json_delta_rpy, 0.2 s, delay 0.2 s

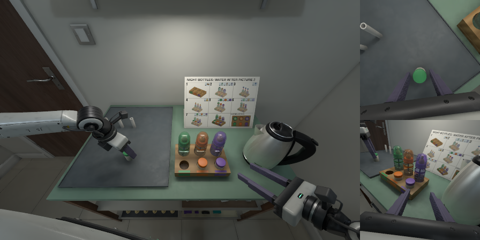R 395 -199 90, 63 61 -47, 69 -72 -1, 63. L 393 317 56, 17 -5 -98, -30 -95 0, 60. Base. Head 12 44. Camera 150 17 556, 70 15 -69, 21 -98 0

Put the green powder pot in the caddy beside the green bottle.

{"left": {"grip": 0.29}}
